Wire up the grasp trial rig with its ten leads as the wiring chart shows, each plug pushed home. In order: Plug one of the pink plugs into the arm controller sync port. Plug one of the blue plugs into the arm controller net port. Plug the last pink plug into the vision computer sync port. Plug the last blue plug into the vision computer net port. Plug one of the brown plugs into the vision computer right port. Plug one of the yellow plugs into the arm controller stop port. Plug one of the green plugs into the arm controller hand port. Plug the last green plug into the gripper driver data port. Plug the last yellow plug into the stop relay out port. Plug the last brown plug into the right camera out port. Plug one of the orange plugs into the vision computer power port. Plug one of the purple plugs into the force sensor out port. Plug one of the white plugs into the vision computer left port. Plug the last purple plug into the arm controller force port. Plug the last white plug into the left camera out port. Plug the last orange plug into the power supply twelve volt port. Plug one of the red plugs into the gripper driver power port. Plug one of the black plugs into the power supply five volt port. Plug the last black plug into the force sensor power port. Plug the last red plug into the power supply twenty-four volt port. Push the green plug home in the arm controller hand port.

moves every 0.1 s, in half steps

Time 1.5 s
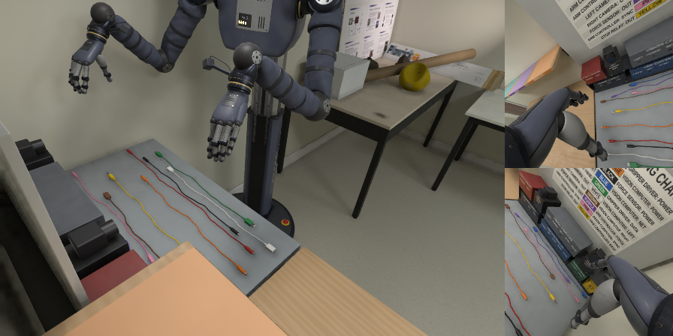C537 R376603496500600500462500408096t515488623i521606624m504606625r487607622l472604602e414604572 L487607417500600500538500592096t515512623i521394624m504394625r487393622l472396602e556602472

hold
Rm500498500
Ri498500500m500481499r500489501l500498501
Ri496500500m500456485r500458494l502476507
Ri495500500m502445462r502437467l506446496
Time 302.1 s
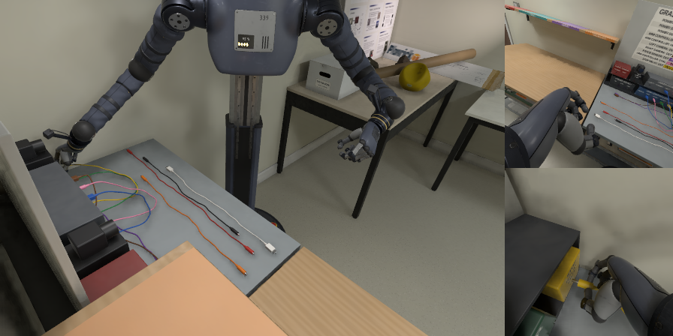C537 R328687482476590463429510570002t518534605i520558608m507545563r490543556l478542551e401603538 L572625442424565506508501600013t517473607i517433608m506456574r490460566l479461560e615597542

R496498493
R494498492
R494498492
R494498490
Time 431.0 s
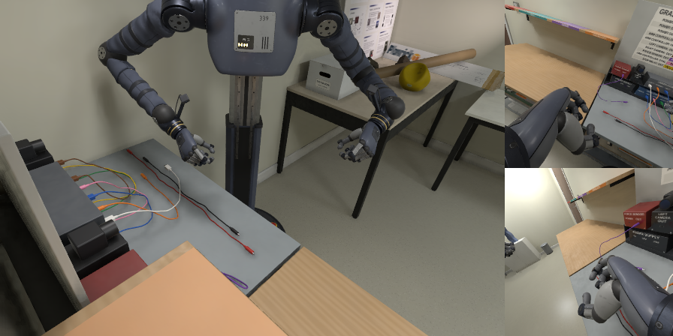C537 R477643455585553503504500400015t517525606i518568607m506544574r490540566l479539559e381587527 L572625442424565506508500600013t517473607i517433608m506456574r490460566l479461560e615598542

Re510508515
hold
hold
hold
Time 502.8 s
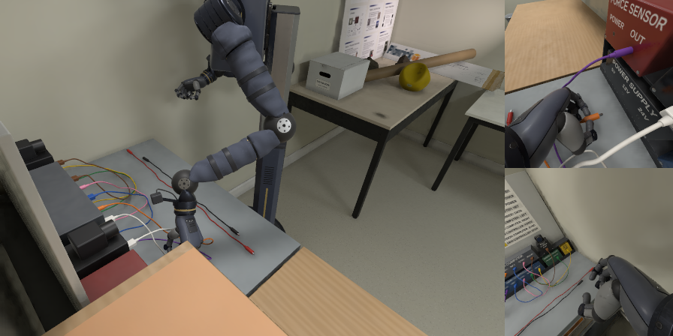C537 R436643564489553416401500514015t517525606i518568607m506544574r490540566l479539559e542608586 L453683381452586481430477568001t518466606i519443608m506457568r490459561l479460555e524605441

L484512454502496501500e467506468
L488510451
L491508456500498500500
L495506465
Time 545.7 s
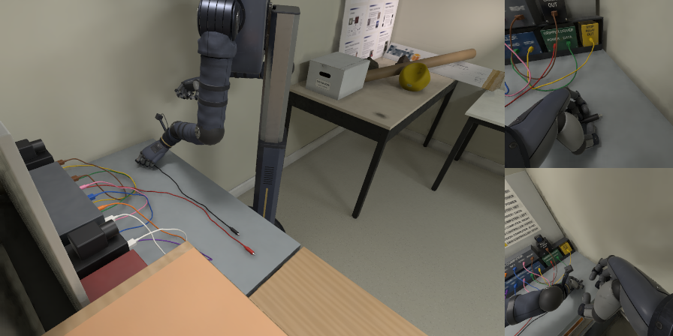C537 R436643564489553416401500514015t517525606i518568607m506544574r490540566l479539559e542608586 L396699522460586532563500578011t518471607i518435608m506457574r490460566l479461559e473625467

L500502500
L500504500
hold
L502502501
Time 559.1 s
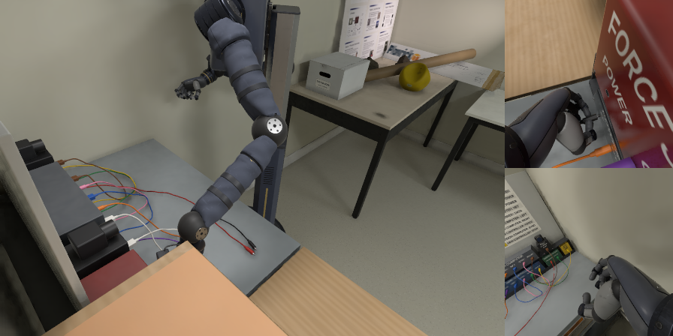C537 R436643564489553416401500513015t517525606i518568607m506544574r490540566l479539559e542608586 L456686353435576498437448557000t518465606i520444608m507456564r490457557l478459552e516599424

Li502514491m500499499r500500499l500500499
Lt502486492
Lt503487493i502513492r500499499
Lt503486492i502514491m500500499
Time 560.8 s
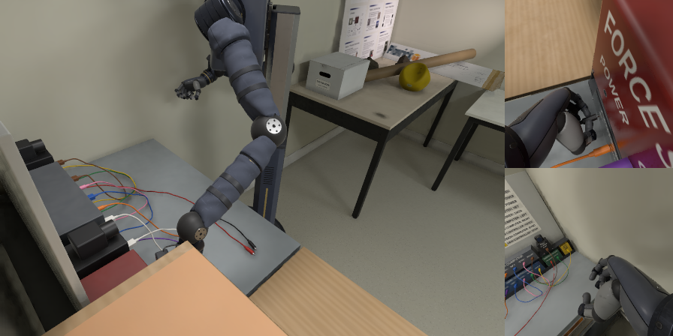C537 R436643564489553416401500513015t517525606i518568607m506544574r490540566l479539559e542608586 L456686353435576498437448557001t517465606i518444608m507455563r490457556l478459551e516599424

hold
L493498494
L492498492
hold
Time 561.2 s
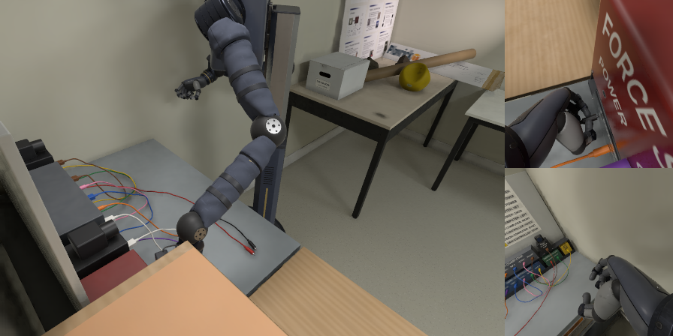C537 R436643564489553416401500513015t517525606i518568607m506544574r490540566l479539559e542608586 L456686352435576498436448557001t517465606i518444608m507455563r490457556l478459551e516599423

L491498494
L491500494
L490498491
L490498491
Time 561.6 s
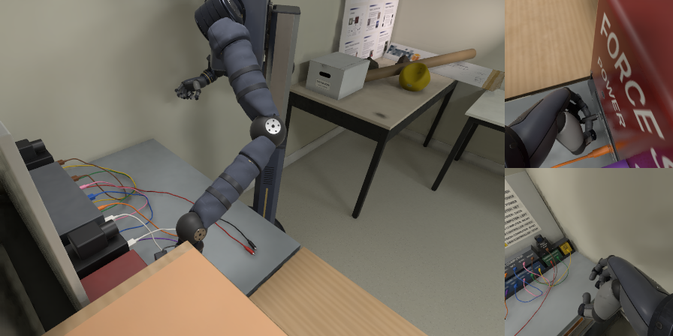C537 R436643564489553416401500513015t517525606i518568607m506544574r490540566l479539559e542608586 L455686352435576498436448557000t517465606i518444608m507455563r490457556l478459551e515599423

L490498491
L488498491
hold
L488500491
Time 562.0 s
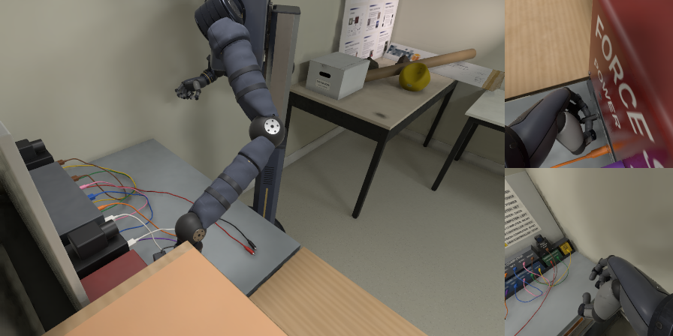C537 R436643564489553416401500513015t517525606i518568607m506544574r490540566l479539559e542608586 L455686351435576498436448557000t517465606i518444608m507455563r490457556l478459551e515599423

hold
L491498494
hold
hold
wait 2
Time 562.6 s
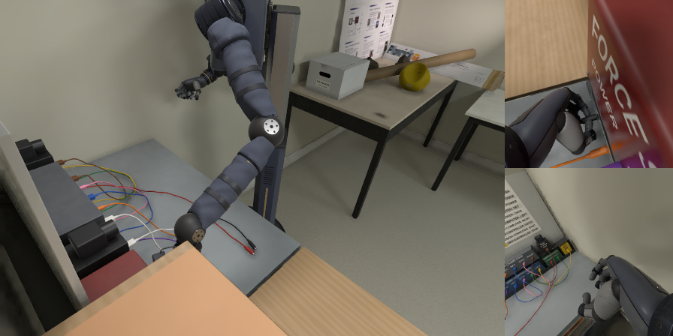C537 R436643564489553416401500514015t517525606i518568607m506544574r490540566l479539559e542608586 L455686351435576498436448557000t517465606i518444608m507455563r490457556l478459551e514599423

L495498496
L496498499
L499500502
L501500504
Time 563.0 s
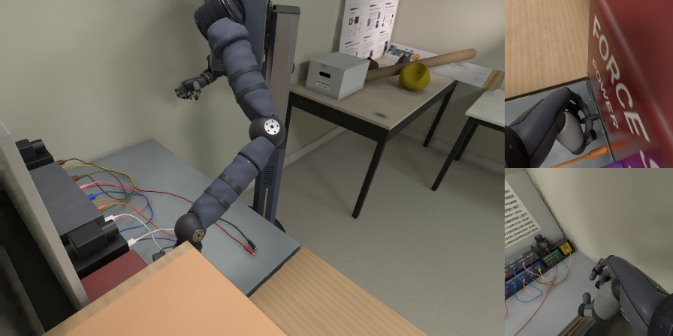C537 R436643564489553416401500514015t517525606i518568607m506544574r490540566l479539559e542608586 L455686351435576498437448557000t517465606i518444608m507455563r490457556l478459551e515599423

L503500505
L505500505t503488494i503513492
Lt503487493i503514491e509494498
L505500505500500500500
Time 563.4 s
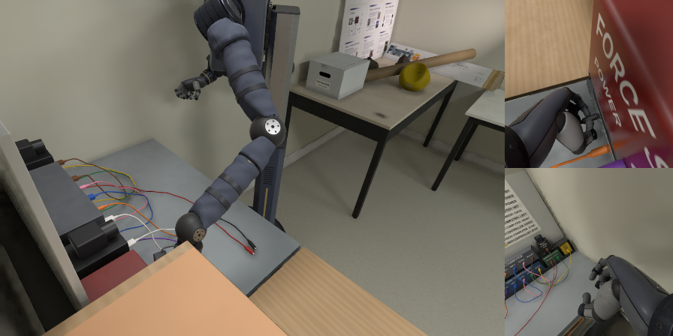C537 R436643564489553416401500514015t517525606i518568607m506544574r490540566l479539559e542608586 L455686352435576498437448557000t518465606i518444608m507455563r490457556l478459551e516599423

hold
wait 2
L501498502t501493497i501508496
L499498502t499500500i500501500
Lt500502500i500499500
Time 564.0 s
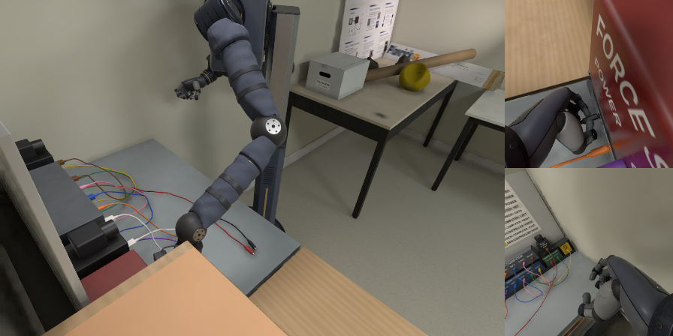C537 R436643564489553416401500513015t517525606i518568607m506544574r490540566l479539559e542608586 L455685352435576498437448557001t518465606i518444609m507455563r490457556l478459551e516599423

Lt500503501i500497500
Lt501504500i500496499
Lt500506500i499492499m500501503r500501502l500500501
Lt499504500m500501506r500502505l501503503
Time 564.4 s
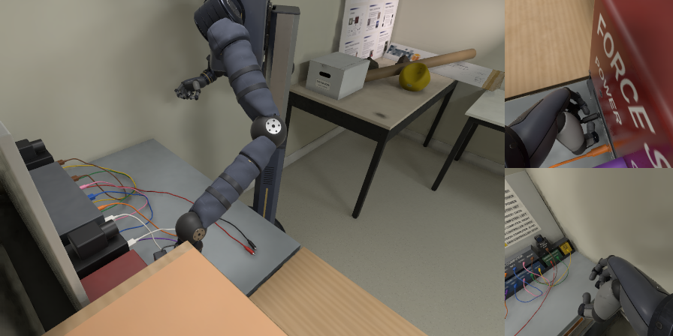C537 R436643564489553416401500513015t517525606i518568607m506544574r490540566l479539559e542608586 L455685352435576498437448557009t519470606i518437608m507456564r490457557l478459551e516599423

Lt499502500i499496500r500501504l501502505
L502498501m500500506r500503504l501501503
L510492503m499500506r500502504l500500502
L519484505l500500502
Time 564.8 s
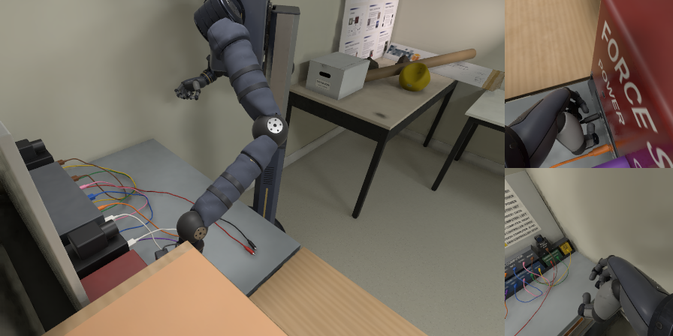C537 R436643564489553416401500514015t517525606i518568607m506544574r490540566l479539559e542608586 L456684352435576498437448557011t518471607i517435608m506456572r490460563l478461556e517598423

L528476510498500499500
L538470514496502499500m500500501r500500502
L549464524493504496500l501500502
L558460532488506492500
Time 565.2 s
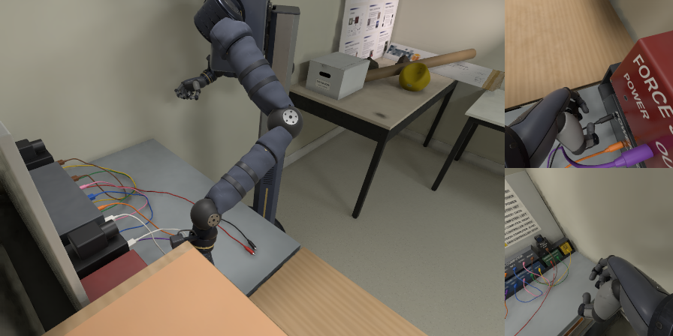C537 R436643564489553416401500513015t517525606i518568607m506544574r490540566l479539559e542608586 L465677356437577496437452560011t518471607i517435608m506456574r490460565l479461558e527594427

L560458537484508491500m500500501r500499501
L555458542482508491500l500500501e557494574
L540456550482512491500l500500501e547506587
L525456559482516491500
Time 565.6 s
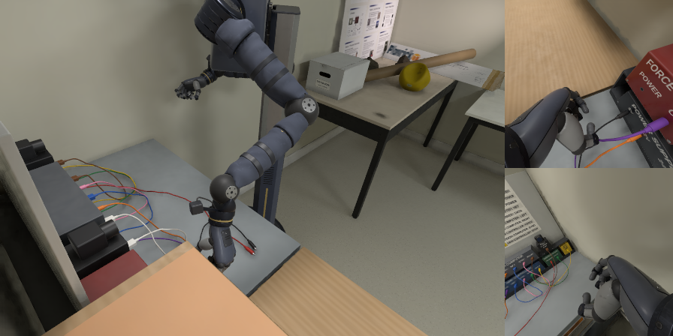C537 R436643564489553416401500514015t517525606i518568607m506544574r490540566l479539559e542608586 L476668366442581490439465571011t518471607i517435608m506457574r490460566l479461559e539592442

L503460565481520493500
L485464569483522495500
L475468568484522498500
L471470567485522496500e517494550
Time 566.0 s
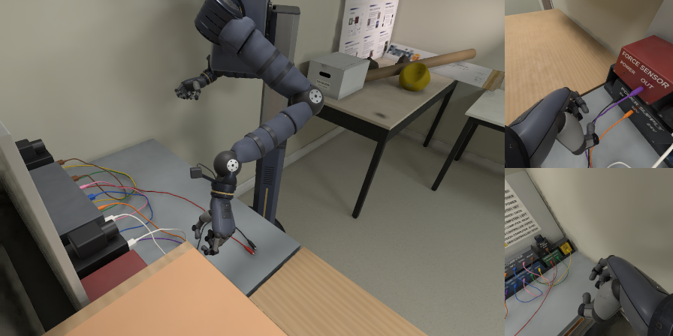C537 R436643564489553416401500514015t517525606i518568607m506544574r490540566l479539559e542608586 L473660381444582488450478584011t518471607i517435608m506457574r490460566l479461559e545591456

L473468567485524496500
L476466566484524498500e523478537
L473468567487526501500e525466521
L472472565491530502500e525458509
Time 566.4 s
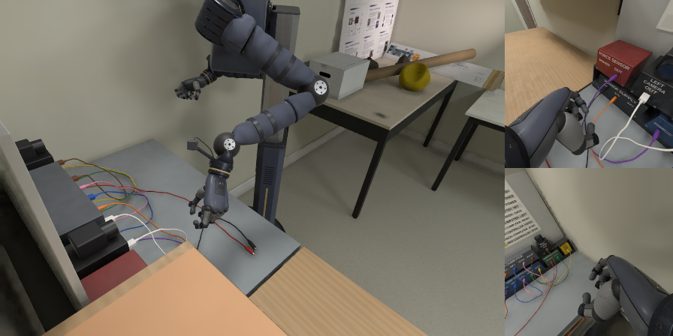C537 R436643564489553416401500514015t517525606i518568607m506544574r490540566l479539559e542608586 L467652396443582490467488594011t518471607i517435608m506457574r490460566l479461559e550586464

L469478560493534504500e521460499
L466484557494534507500
L463486552496534507500e509488513
L463486550498534508500e503496519
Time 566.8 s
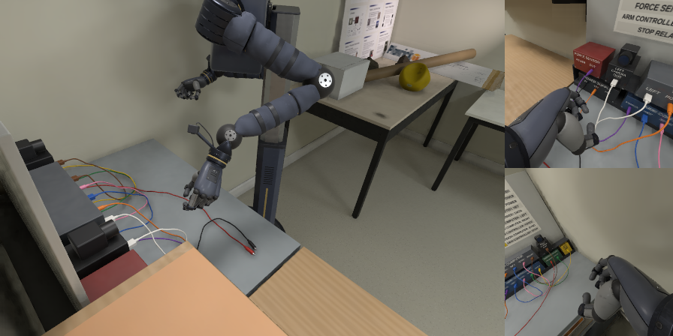C537 R436643564489553416401500514015t517525606i518568607m506544574r490540566l479539559e542608586 L459649408439579502492492599011t518471607i517435608m506457574r490460566l479461559e553580466

L463484550498534508500e503498519
L465482551498534508500e502498517
L463482550498534506500e501498511
L462484550498534506500e500498500
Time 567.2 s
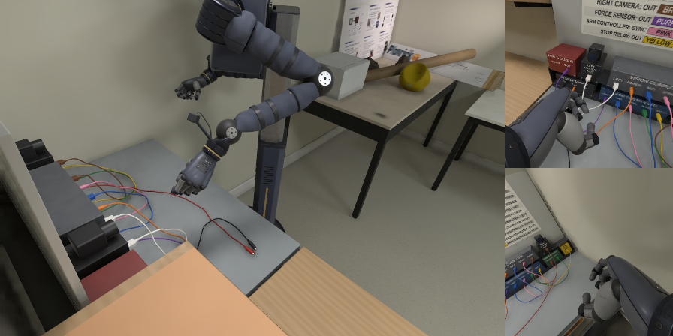C537 R436643564489553416401500513015t517525606i518568607m506544574r490540566l479539559e542608586 L451645420438576516518494598011t518471607i517435608m506457574r490460566l479461559e554580470

L462486550498534508500e500500494
L463486550498534508500e501500488
L465484551496536507500e499498479
L463484550496536507500e498498468
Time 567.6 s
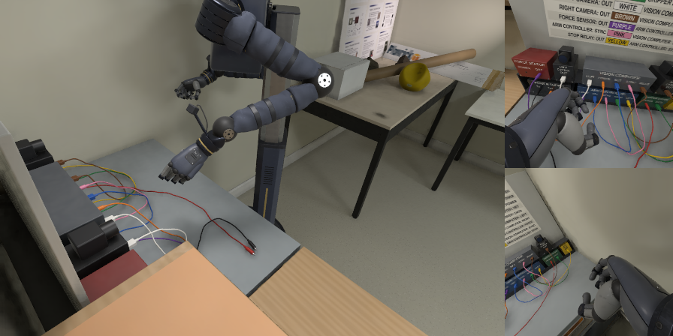C537 R436643564489553416401500513015t517525606i518568607m506544574r490540566l479539559e542608586 L443641432440574531543498590011t518471607i517435608m506457574r490460566l479461559e553580468

L463486550498534506500e496498455
L462486550501534504500e493498444
L462486550503536505500
L462488550503536505500
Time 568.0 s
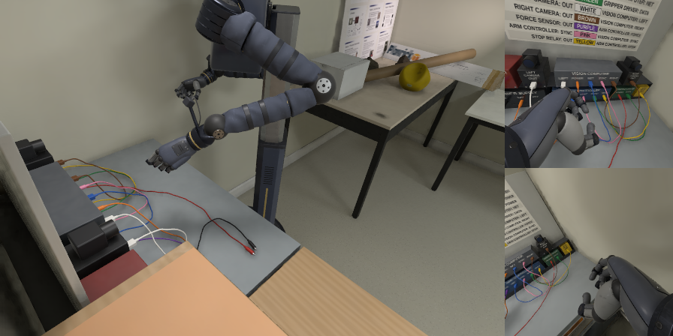C537 R436643564489553416401500514015t517525606i518568607m506544574r490540566l479539559e542608586 L435638443447571546565499576011t518471607i517435608m506457574r490460566l479461559e552580456

L462490550503534503500e475500416
L462488550503534503500
L463486552504534501500
L463488552504534501500
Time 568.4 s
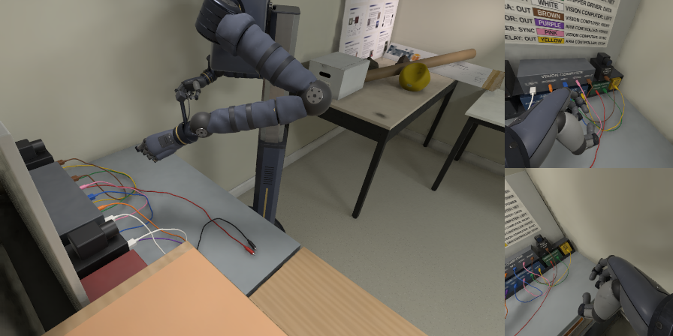C537 R436643564489553416401500514015t517525606i518568607m506544574r490540566l479539559e542608586 L427636455460569560582499557011t518471607i517435608m506457574r490460566l479461559e545580437

L461488552505534504500
L459488551505536504500
L459488551504536501500
L459490551504534501500
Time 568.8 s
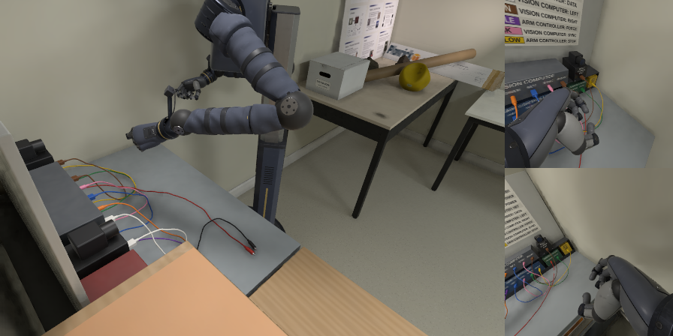C537 R436643564489553416401500514015t517525606i518568607m506544574r490540566l479539559e542608586 L419633467476566571595499533011t518471607i517435608m506457574r490460566l479461559e529581418

L465490546503528503500
L473492536503524503500
L482494528502518501500
L486494519500512500500
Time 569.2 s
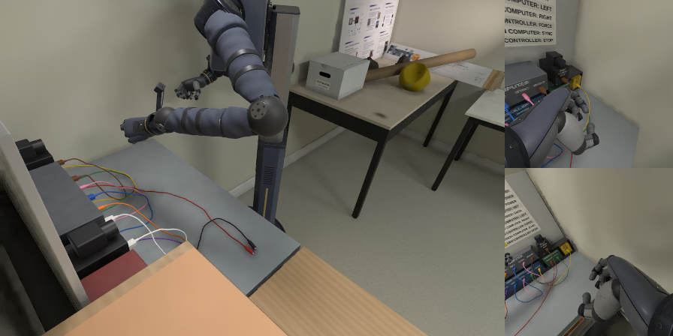C537 R436643564489553416401500514015t517525606i518568607m506544574r490540566l479539559e542608586 L414632475488565575599500517011t518471607i517435608m506457574r490460566l479461559e513580406

L493496511500506500500
hold
hold
hold
Le507506506
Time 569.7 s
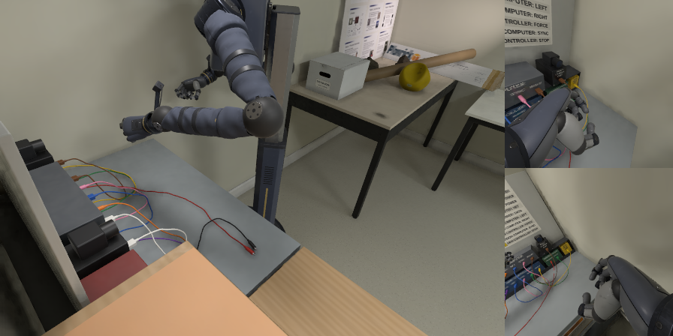C537 R436643564489553416401500514015t517525606i518568607m506544574r490540566l479539559e542608586 L413631475489565575599500515011t518471607i517435608m506457574r490460566l479461559e510580405

Le519524522
Le531540540
Le535548553
Le533552561
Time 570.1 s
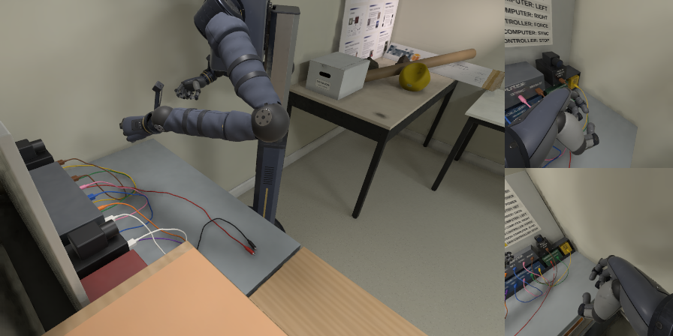C537 R436643564489553416401500513015t517525606i518568607m506544574r490540566l479539559e542608586 L413631475489565575599500515011t518471607i517435608m506457574r490460566l479461559e516587413

Le532556567
Le526556573
Le520556580
Le514554585
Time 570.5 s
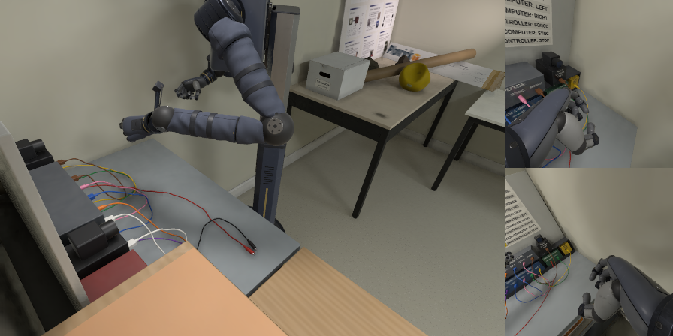C537 R436643564489553416401500513015t517525606i518568607m506544574r490540566l479539559e542608586 L413631475489565575599500515011t518471607i517435608m506457574r490460566l479461559e522600429

Le507552587
Le501536565
hold
hold
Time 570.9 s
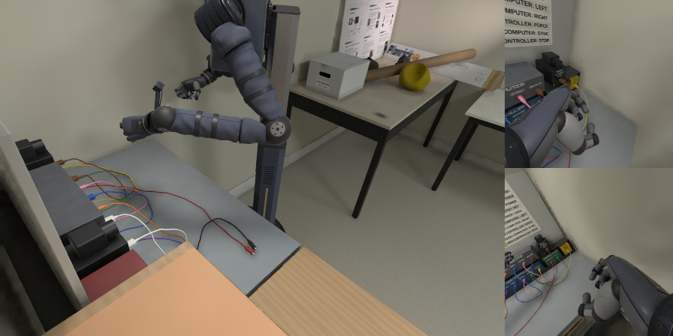C537 R436643564489553416401500514015t517525606i518568607m506544574r490540566l479539559e542608586 L413631476489565575599500515011t518471607i517435608m506457574r490460566l479461559e522607442

hold
hold
hold
B495500507
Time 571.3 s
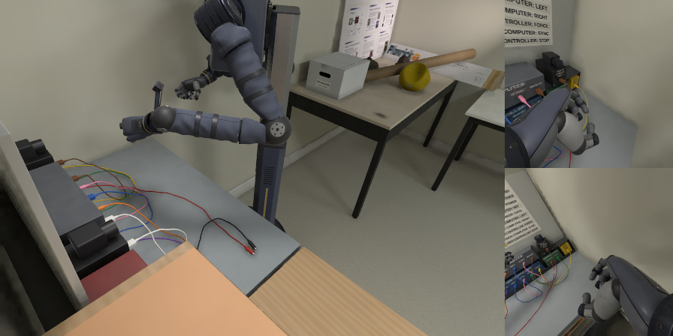C537 R436643564489553416401500514015t517525606i518568607m506544574r490540566l479539559e542608586 L413631475489565575599500515011t518471607i517435608m506457574r490460566l479461559e522607442

B485500522
B474499539
L511498497501500502500 B464498554
R509496496 L511496497 B458498563
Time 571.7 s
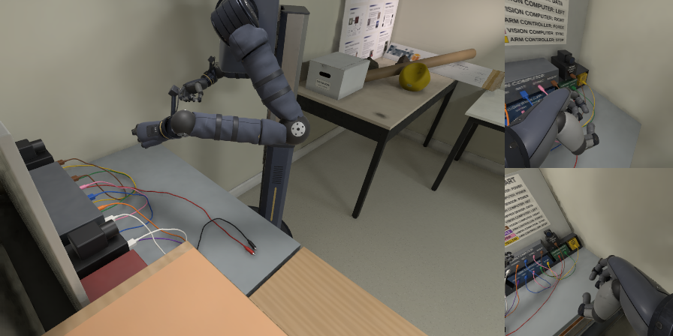C537 R442643556498553415400500503015t517525606i518568607m506544574r490540566l479539559e546608589 L429632466481565574597500525011t518471607i517435608m506457574r490460566l479461559e542607444

B455497566
L499498502 B456497565
R495502503 B461498556
B470498543
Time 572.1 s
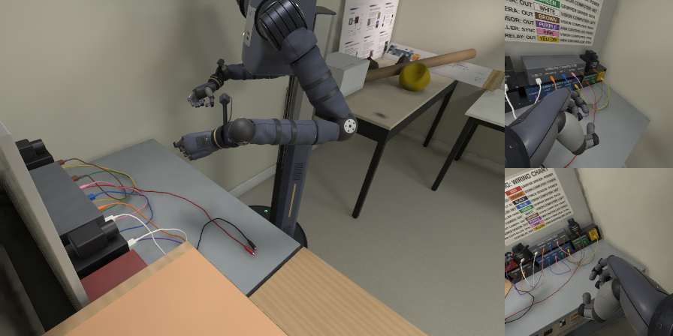C537 R457643544513553417401500484015t517525606i518568607m506544574r490540566l479539559e552608596 L462631453467564569590500543011t518471607i517435608m506457574r490460566l479461559e576607452

B480499529
L494502500 B491499512
R496502501 L491502502 B498500505
B501500510
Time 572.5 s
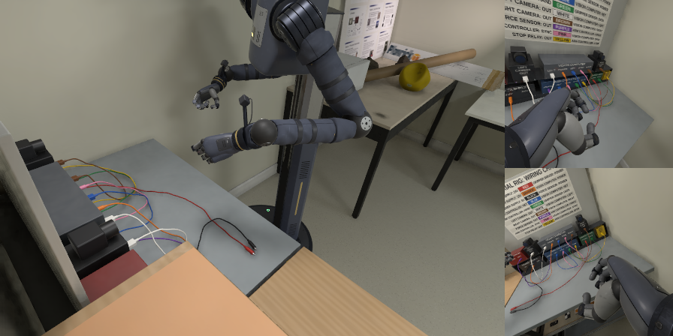C537 R462643541518553417402500478015t517525606i518568607m506544574r490540566l479539559e554608599 L471631450463564567588500548011t518471607i517435608m506457574r490460566l479461559e585607456

B501500520
L502500499 B500500530
R502498499 B500500538
B500500545
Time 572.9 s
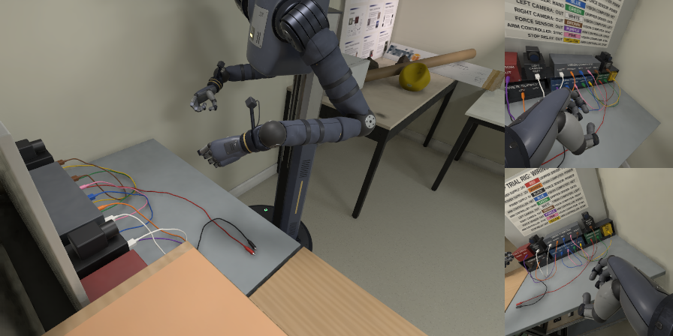C537 R460643535525553419404500470015t517525606i518568607m506544574r490540566l479539559e547608600 L477631445458564564583500555011t518471607i517435608m506457574r490460566l479461559e591607460

L500500500 B500500552
B500500558
B500500564
L502500499 B500500569
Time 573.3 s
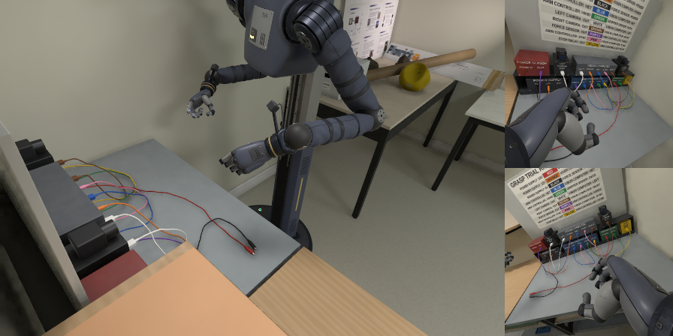C537 R460643521539553425411500454015t517525606i518568607m506544574r490540566l479539559e535608600 L493631436447564555572500569011t518471607i517435608m506457574r490460566l479461559e602607471

B500500573
B500500577
B500500579
B500500581
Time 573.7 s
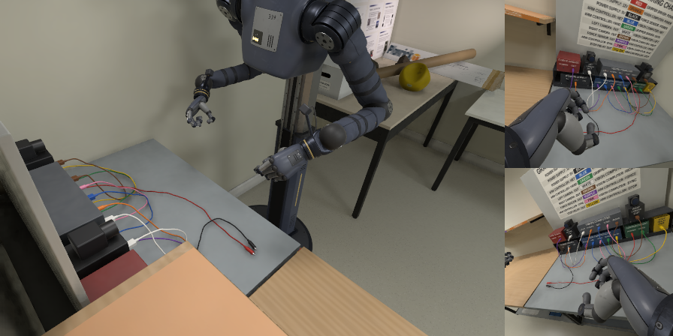C537 R464643504555553436424500435015t517525606i518568607m506544574r490540566l479539559e519608598 L516632428436564542555500584011t518471607i517435608m506457574r490460566l479461559e614607487

R500500500 B500500582
B500500582
B500500580
B500500578
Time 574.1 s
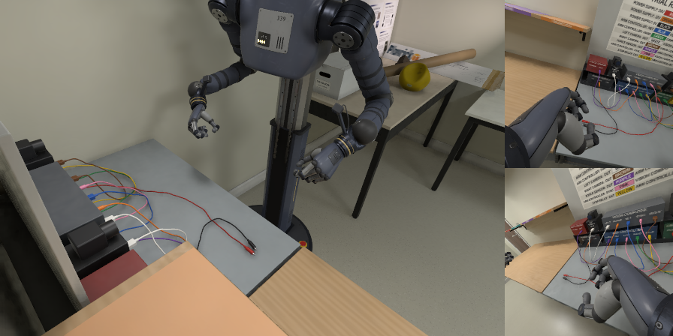C537 R473643487569553451442500418015t517525606i518568607m506544574r490540566l479539559e502608592 L541631426428564525532500595011t518471607i517435608m506457574r490460566l479461559e622607508

R500500500 B500500576
B500500572
B500500568
B500500562
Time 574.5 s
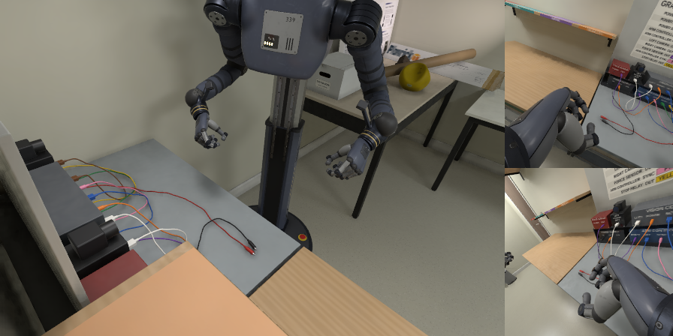C537 R484643474578553468462500408015t517525606i518568607m506544574r490540566l479539559e489608582 L564631430424564508511500599011t518471607i517435608m506457574r490460566l479461559e624607527

B500500556
B500500549
B500500542
L498500499 B500500534
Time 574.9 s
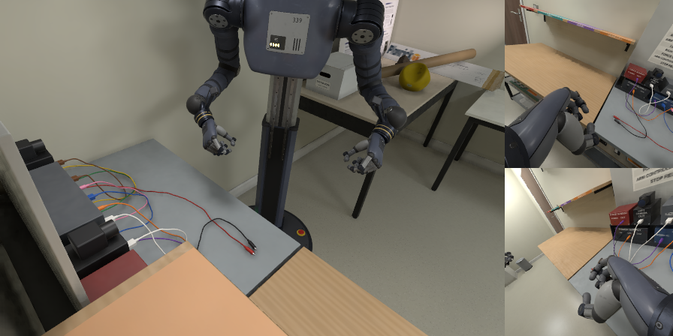C537 R493643466582553480477500403015t517525606i518568607m506544574r490540566l479539559e482608575 L579631435424564496495500600011t518471607i517435608m506457574r490460566l479461559e624607541

B500500526
R498500501 B500500518
B500500510
L498500499 B502500507
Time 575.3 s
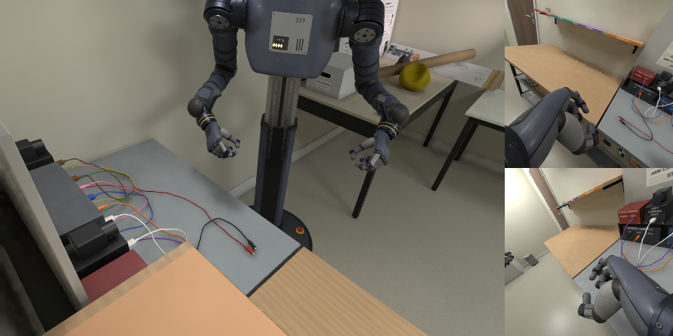C537 R497643464583553485482500402015t517525606i518568607m506544574r490540566l479539559e479608571 L584632438424564492489500599011t518471607i517435608m506457574r490460566l479461559e623607546

B509500516
B519500532
L502502494 B527501549
L502502492 B533501560
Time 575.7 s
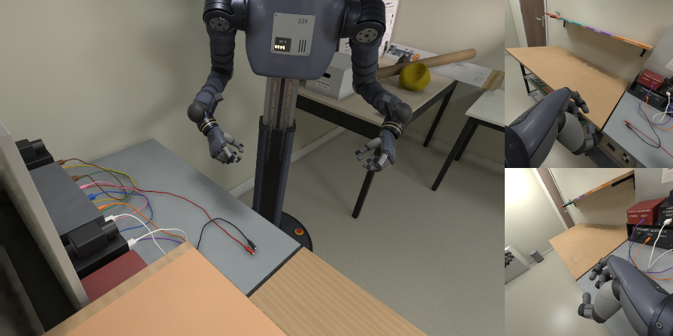C537 R502643454584553492491500400015t517525606i518568607m506544574r490540566l479539559e475608559 L591631436425564485480501598011t518471607i517435608m506457574r490460566l479461559e620607546

R504502495 B536502565
L502500501 B536502566
B534502561
R499498502 B528501549
